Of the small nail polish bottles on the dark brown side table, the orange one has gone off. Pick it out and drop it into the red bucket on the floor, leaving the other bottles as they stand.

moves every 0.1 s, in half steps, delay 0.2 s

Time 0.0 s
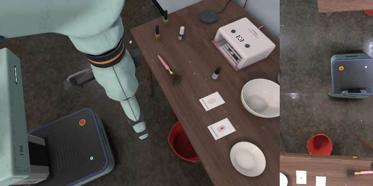C563 R479596294500600500461500592152t500408677i515590678m485590678e418491239 L440607413500600500539500408152t500592677i515409678m485409678e364496395

hold
R500502503t500501500i500499500m500499500
R500504507502500499500t500505502i500496501m500496501
R501506514504498495500t500501500i500499500m500499500
R500510520505496494500t500504500i500497500m500497500
R501516529507496492500i500497499m500497499
R503520538509496488500t500503499i500496499m500496499
R502524546509494486500t500503499i500496499m500496499
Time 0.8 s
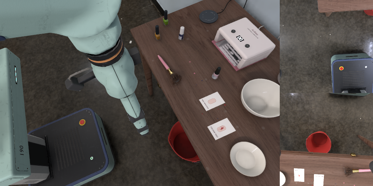C563 R479598297503600503460499592152t500412677i515586679m485586679e419491240 L440607413500600500539500408152t500592677i515409678m485409678e364496395

R501526552511494484500t500503500i500496500m500496500
R502528556512492483500t500504500i500495500m500495500
R501530562514492482500t500503500i500496500m500496500
R500532564516492481500t500503500i500495500m500495500
R502534563516492481500t500503500i500496500m500496500
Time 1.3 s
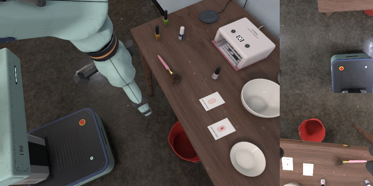C563 R481605311516598512454496589139t500418677i515579678m485579678e420492244 L440607413500600500539500408152t500592677i515409678m485409678e364496395

R502532563516492481500t500503500i500495500m500495500
R502532563516492481500t500503500
R502530560516492481500t500503500i500495500m500495500
R504528552514492482500t500504500
R505526546511494484500t500504500i500496500m500496500
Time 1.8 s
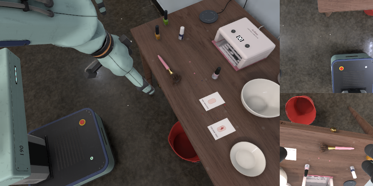C563 R482615330532591528446493584126t500423677i515572678m485572678e422493255 L440607413500600500539500408152t500592677i515409678m485409678e364496395

R505520536509496488500t500504499i500496500m500496500
R500514527506496491500t500503499
R500512520505496494500t500503500
R501510519505498494500t500501500i500498500m500498500
R501510519505498494500t500505501i500495501m500495501
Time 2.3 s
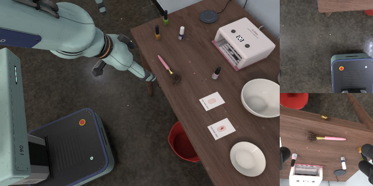C563 R482620339538585536442492581116t500429676i515567678m485567678e417493271 L440607413500600500539500408152t500592677i515409678m485409678e364496395

R501506522504498492500t500502500i500501500m500501500
R503510528506496491500t500502500i500499500m500499500
R506516538509496488500t500503500i500497500m500497500
R506524548511494484500t500501500i500499500m500499500
R504528556511494482500t500503500i500497500m500497500e449560615
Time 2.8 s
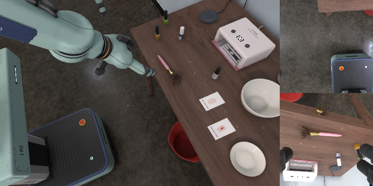C563 R483623345542581541439491579110t500432677i515565678m485565678e404497295 L440607413500600500539500408152t500592677i515409678m485409678e364496395

R505532561513494480500t500503500e455570608
R506534562515492479500t500510500i500492500m500492500e466576595
R506538562515492479500t500501500i500498500m500498500e475580583
R504538562515492479500t500502500i500497500m500497500e480582574
R502538563516492481500t500501500i500497500m500497500e484582566
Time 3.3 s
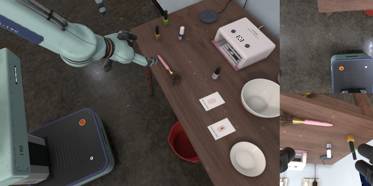C563 R485631363552567554432493573096t500440677i515558678m485558678e395514320 L440607413500600500539500408152t500592677i515409678m485409678e364496395

R504538562516492481500t500503500i500495500m500495500
R504540559516492481500t500504500i500495500m500495500
R504540556516492481500t500504500i500495500m500495500
R507538552514492482500t500504500i500495500m500495500
R505534546512494486500i500495500m500495500
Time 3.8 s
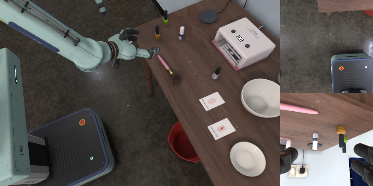C563 R486640380557549566426496567088t500443677i515553678m485553678e392535334 L440607413500600500539500408152t500592677i515409678m485409678e364496395

R502530543510496487500t500504500i500495500m500495500
R502526536509496488500t500504500i500495500m500495500
R500522530508496491500t500505500i500496500m500496500
R500514520505498494500t500505500i500496500m500496500
R500506513504498495500t500505500i500497500m500497500
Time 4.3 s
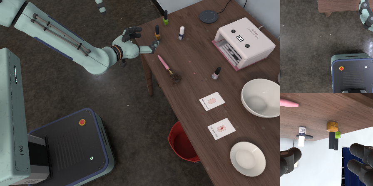C563 R487647391558537572422499563075t500448677i515546678m485546678e393550340 L440607413500600500539500408152t500592677i515409678m485409678e364496395

R500502507t500505500
Rt500504500i500496500m500496500
Rt500508499i500493499m500493499
Rt500501500i500499500m500499500
Ri500502500m500502500
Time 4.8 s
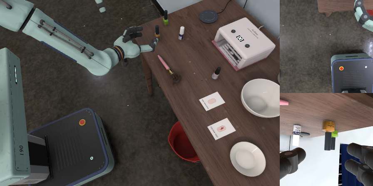C563 R487647393559534573422500562065t500455677i515542678m485542678e393553340 L441607413500600500539500408152t500592677i515409678m485409678e364496395

R500500500t500499500i500502500m500502500
R504502505
R507506510t500503500i500498500m500498500
R511508514t500503500i500498500m500498500
R511510519t500501500i500499500m500499500
R515510524t500502500i500497500m500497500
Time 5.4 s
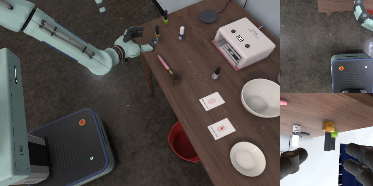C563 R489649395559534574422500562059t500459677i515540678m485540678e394554340 L440607413500600500539500408152t500592677i515409678m485409678e364496395

R518510524t500506499i500495500m500495500
R518510524t500501500i500499500m500499500
R518512524t500502500i500498500m500498500
R517512527t500502500i500498500m500498500
R518510524t500508499i500494499m500494499
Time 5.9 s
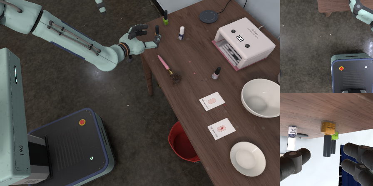C563 R493651401559534573422500562053t500462676i515537678m485537678e396559341 L440607413500600500539500408152t500592677i515409678m485409678e364496395

R515510524t500501500i500498500m500498500
R513508520t500503500i500496500m500496500e500522503
R509506516t500503500i500498500m500498500e500520503
R504504509t500510498i500493499m500493499e503510500
R502502503t500500501i500499500m500499500
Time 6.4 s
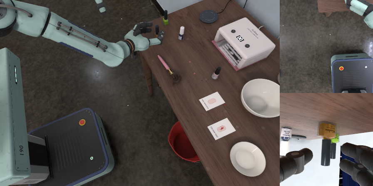C563 R497654407559534573422500562044t500466676i515533678m485533678e398565341 L440607413500600500539500408152t500592677i515409678m485409678e364496395

Rt500502500i500498500m500498500
Rt500496501i500501501m500501501
hold
Rt500500501
Rt500504500i500496500m500496500
Ri500495500m500495500
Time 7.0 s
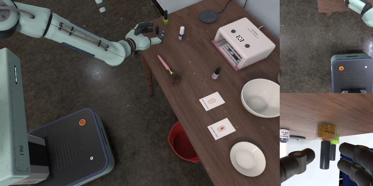C563 R497654408559534573422500562040t500469676i515531678m485531678e398565341 L440607413500600500539500408152t500592677i515409678m485409678e364496395

Rt500505500i500495500m500495500
Rt500504500i500495500m500495500
Rt500504500i500495500m500495500
Rt500505500i500495500m500495500
Ri500495500m500495500
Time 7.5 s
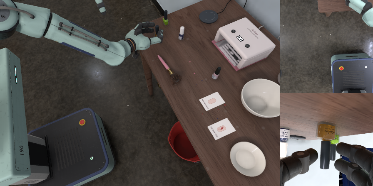C563 R497654408559534573422500562025t500475676i515523678m485523678e398565341 L440607413500600500539500408152t500592677i515409678m485409678e364496395

Rt500504500i500495500m500495500
Rt500505500i500495500m500495500
Ri500495500m500495500
Rt500499500i500495500m500498500
Rt500502499i500499499m500498499
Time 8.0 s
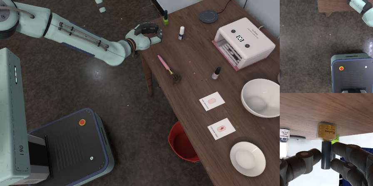C563 R497654408559534573422500562013t500481677i515517678m485517678e398565341 L440607413500600500539500408152t500592677i515409678m485409678e364496395

Rt500507497i500497498m500495498
Rt500512496i500495497m500493497
Rt500513495i500492497m500492497
Rt500511496m500491497
hold
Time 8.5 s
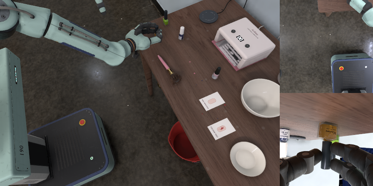C563 R497654408559534573422500562010t500483676i515515677m485516678e398565341 L440607413500600500539500408152t500592677i515409678m485409678e364496395

hold
R500496500
R499490498
R498482497
R496476495
R496470491
R495464486
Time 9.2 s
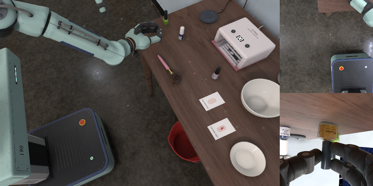C563 R497652407559534573422500562009t500483676i515514677m485516678e398562341 L440607413500600500539500408152t500592677i515409678m485409678e364496395

R491460477500502503500
R486460471
R478464464497502502500
R474468455497504502500
R473474447497506502500
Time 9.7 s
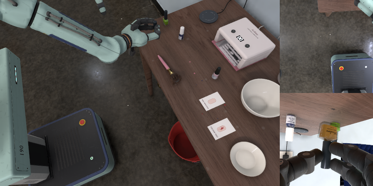C563 R494641401559536572423499563009t500483676i515514677m485516678e394550339 L440607413500600500539500408152t500592677i515409678m485409678e364496395

R474480445497506502500
R474486442495506504500e475464493
R475490439495506504500e478468494
R474494437495506504500e484470492
R475498436496506505500t500510496i500495498m500490496e488472491
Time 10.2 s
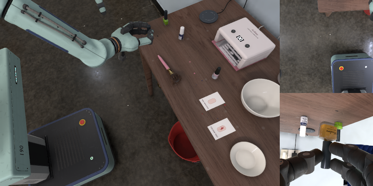C563 R487637387561540568426500567009t500483676i515514677m485516678e388539337 L440607413500600500539500408152t500592677i515409678m485409678e364496395

R480498435496508505500
R484498435495508504500
R486500434495508504500
R487502432495508504500
R490502433496508505500
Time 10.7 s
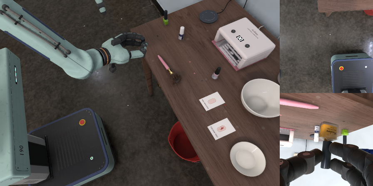C563 R481636370564544563430500572009t500483676i515514677m485516678e386532335 L440607413500600500539500408152t500592677i515409678m485409678e364496395

R493504433496510505500
R496504434496510505500
R498504434495510504500
R502508432495510504500e515498494
R503510430498508504500e521502495
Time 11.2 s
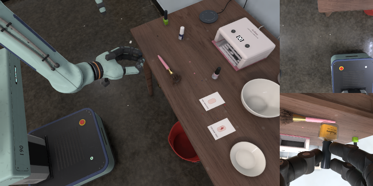C563 R479637350567550555437500578009t500483676i515514677m485516678e388528332 L440607413500600500539500408152t500592677i515409678m485409678e364496395

R507510432498508504500e528502491
R512512432497510502500
R513510433497510502500
R514512435498510504500
R515514436498510504500
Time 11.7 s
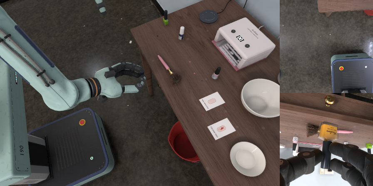C563 R481640331570553548444500583009t500483676i515514677m485516678e396528330 L440607413500600500539500408152t500592677i515409678m485409678e364496395

R515516436498508504500
R515518436498508504500
R518518440498508501500e541518492
R517516442498508501500e538518491
R517512445498508501500e539514486
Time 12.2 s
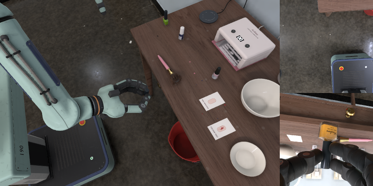C563 R485644316572556542450499587009t500483676i515514677m485516678e407531326 L440607413500600500539500408152t500592677i515409678m485409678e364496395

R516512448500508503500e537510483
R517512452500508503500
R516510458498506501500
R515506464498504501500
R513506468
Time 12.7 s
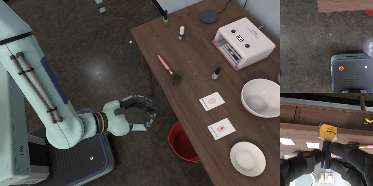C563 R489647302573557536456499590009t500483676i515514677m485516678e417534322 L440607413500600500539500408152t500592677i515409678m485409678e364496395

R511506474500504500500
R505506484
R503504490
hold
hold
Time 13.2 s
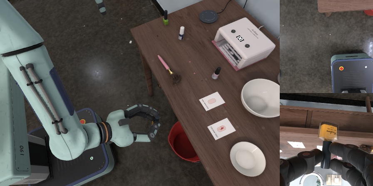C563 R492649295574558534459500591009t500483676i515514677m485516678e422536319 L440607413500600500539500408152t500592677i515409678m485409678e364496395

hold
hold
R500504500 L500504500
R500512500e498512504 L500512500e500510500
R500520500e495522504 L500520500e500522500
R500528500e496528501 L500528500e497530500
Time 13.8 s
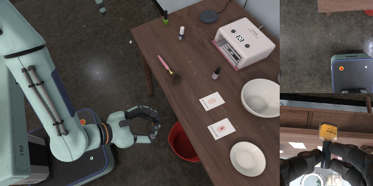C563 R492651295574558534459500591009t500483676i515514677m485516678e422537319 L440608413500600500539500408152t500592677i515409678m485409678e364497395

R500534500t500511496i500496499m500490496e497534500 L500534500e499536498
R500542500e500542500 L500542500e500542500
R500550500e503548500 L500550500e501546502
R500556500e506554501 L500556500e504548502
R500552500e504552502 L500552500e503546500
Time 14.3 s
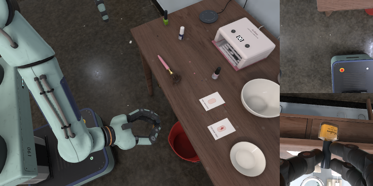C563 R492661295574558534459500591009t500484676i515514677m485516678e422548319 L440619413500600500539500408152t500592677i515409678m485409678e364507395

R500546500e501544502 L500544500e500542500
R499542498e500540500 L499540498e500542500
R499542498e500542500 L499542498e500542500
R499540498e497540500 L500540500e500542500
R500540500e498540501 L500542500e500542500
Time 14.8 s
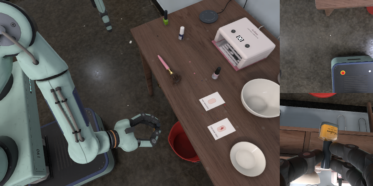C563 R492675295574558534459500591009t500484676i515514678m485516678e423560319 L440633413500600500539500408152t500592677i515409678m485409678e365519395

R500540500e497540500 L500540500e500542500
R500542500e500542500 L500542500e500542500
R500542500e500540500 L500542500e500542500
R500540500e499540498 L500540500e500542500
R500542500e500542500 L500542500e500542500
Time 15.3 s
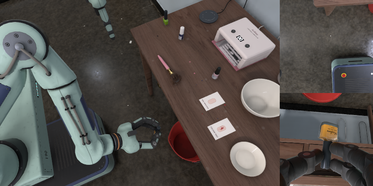C563 R492686295574558534459500591009t500484676i515514678m485516678e423572319 L440644413500600500539500408152t500592677i515409678m485409678e365531395

R500542500e498540501 L500540500e500542500
R500544500e500542500 L500544500e500542500
R500540500e498540501 L500542500e498542501
R499542498e498542501 L499542498e500542500
R499542498e500542500 L500542500e500542500
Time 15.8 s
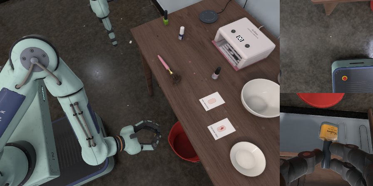C563 R492696295574558534459500591009t500484676i515514678m485516678e423583319 L441654413500600500539500408152t500592677i515409678m485409678e365542395

R500544500e500542500 L500542500e500542500
R500542500e500540500 L500542500e500542500
R500540500e497540500 L500540500e500542500
R500540500e497540500 L500542500e500542500
R500542500e498540501 L500542500e500542500
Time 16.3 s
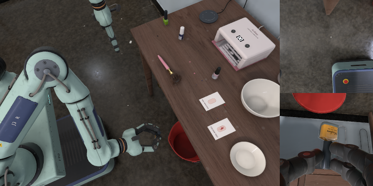C563 R492708295574558534459500591009t500484676i515514678m485516678e423594319 L440665413500600500539500408152t500592677i515409678m485409678e365553395

R500542500e500542500 L500542500e500542500
R500542500e500542500 L500542500e500542500
R500540500e500540500 L500540500e500542500
R500538500e497538500 L500538500e497540500
R500532500e494532499 L500530500e494538499
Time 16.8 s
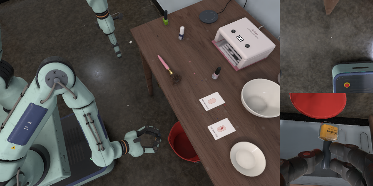C563 R492719295574558534459500591009t500484676i515514678m485516678e423605319 L441677413500600500539500408152t500592677i515409678m485409678e365565395

R500524500e494524499 L500522500e496532498
R500514500e496514501 L500514500e497518500
R500506500
hold
hold
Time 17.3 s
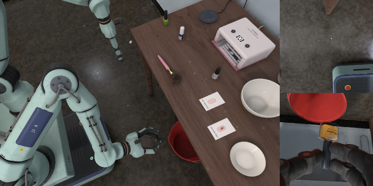C563 R492724295574558534459500591009t500484676i515514678m485516678e422611319 L441682413500600500539500408152t500592677i515409678m485409678e364571395

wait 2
R502506499
R502512499 L500502500
R504520499
R508528497
R509538496
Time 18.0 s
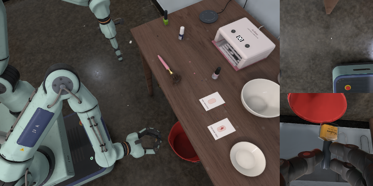C563 R493726295574558534459500591009t500484676i515514678m485516678e424613319 L441682413500600500539500408152t500592677i515409678m485409678e364571395

R509544496498502501500
R514552495
R519556496e524558499
R525558497501502502500e521556502
R529556499
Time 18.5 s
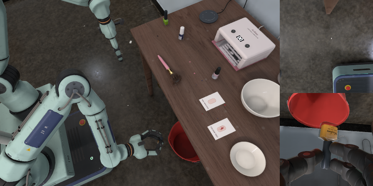C563 R496737294574558533459500591009t500484676i515514678m485516678e430625319 L440682413500600500539500408152t500592677i515409678m485409678e364571395

R533556501500502503500
R535558504
R540554507497500502500
R544550505
R549542509498502504500
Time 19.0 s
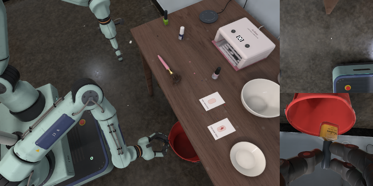C563 R505753294574560532460499592009t500484676i515514678m485516678e435639318 L440682413500600500539500408152t500592677i515409678m485409678e364571395

R553538511499502506500
R555532514498500504500e510530493
R557528513498500504500e506530495
R559526516496500505500e512526489
R560526518496502505500e513524488
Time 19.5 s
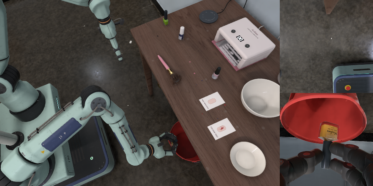C563 R519764297572563531461500592009t500484676i515514678m485516678e438648316 L441682413500600500539500408152t500592677i515409678m485409678e364571395

R559528516496502505500e514528485
R556530518498500507500
R554530520498500507500
R553532521498500507500
R546538518496500505500
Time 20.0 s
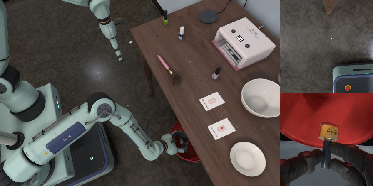C563 R534772302568567529461500592009t500484676i515514678m485516678e442655310 L441682413500600500539500408152t500592677i515409678m485409678e364571395

R539540516498502504500
R530540513498500504500
R522538509499500506500
R515534506498500504500
R511530504498500504500
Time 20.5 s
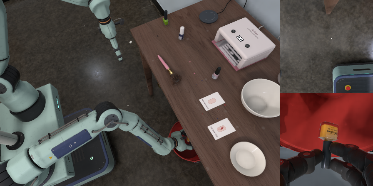C563 R545782306565571528461500592009t500484676i515514678m485516678e447665303 L441682413500600500539500408152t500592677i515409678m485409678e364571395

R510522503
R506512501
R501506502
hold
hold
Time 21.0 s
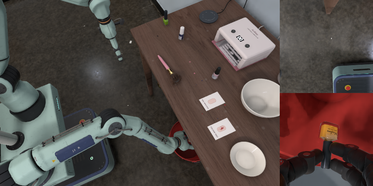C563 R548788307563573527461500592009t500484676i515514678m485516678e448670300 L441682413500600500539500408152t500592677i515409678m485409678e364571395

hold
Rt500505498i500498499m500494498
Rt500499500i500499500m500499500
Ri500501500m500501500
hold
Rt500500499i500502500m500501500
Rt500499500i500502500m500501500
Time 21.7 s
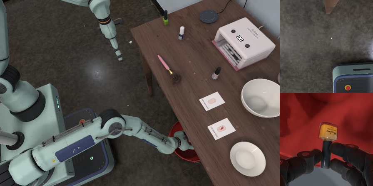C563 R548789307563573527461500592011t500482676i515515678m485517678e448670300 L441682413500600500539500408152t500592677i515409678m485409678e364571395

Rt500494500i500506500m500505500
Rt500491501i500509501m500509500
Rt500489501i500512501m500511500
Rt500489500i500512500m500512500
Rt500489500i500511500m500510500
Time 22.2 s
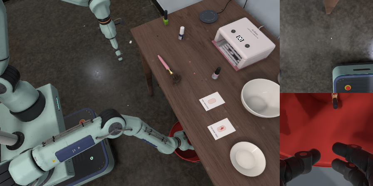C563 R548788307563573527461500592025t500476676i515522678m485523678e448670300 L441682413500600500539500408152t500592677i515409678m485409678e364571395

Rm500507500
hold
Ri500502500
hold
hold
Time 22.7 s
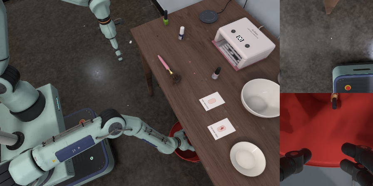C563 R548788307563573527461500592050t500463677i515535678m485535678e448670300 L441682413500600500539500408152t500592677i515409678m485409678e364571395

R496496498t500497500i500503500m500503500
R493492498t500499500i500502500m500501500
R486486495t500496500i500505500m500504500
R478480491t500499500i500501500m500501500
R472472489t500496500i500504500m500504500
R469468488t500499500i500501500m500502500e486462525
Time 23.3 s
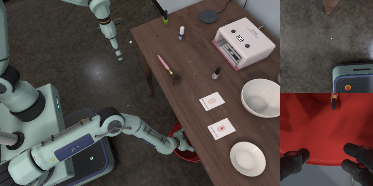C563 R545786306563573527461500592056t500460677i515539678m485538678e447666303 L441682413500600500539500408152t500592677i515409678m485409678e364572395

R465466486t500495500i500504500m500505500e485460526
R462460486t500499500i500501500m500501500e485458526
R460458487t500496500i500504500m500504500e485454524
R459458485t500499500i500502500m500501500
R459460485t500495500i500505500m500505500
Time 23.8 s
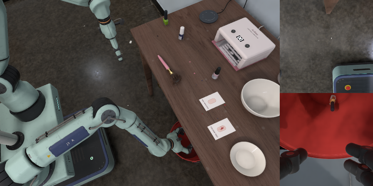C563 R535776302563572527461500592063t500457677i515542678m485542678e443655310 L441682413500600500539500408152t500592677i515409678m485409678e364571395

R459460485t500499500i500501500m500501500
R459460485t500496500i500504500m500504500
R460460487t500499500i500502500m500502500
R460460487t500495500i500505500m500505500
R459458485t500499500i500501500m500501500
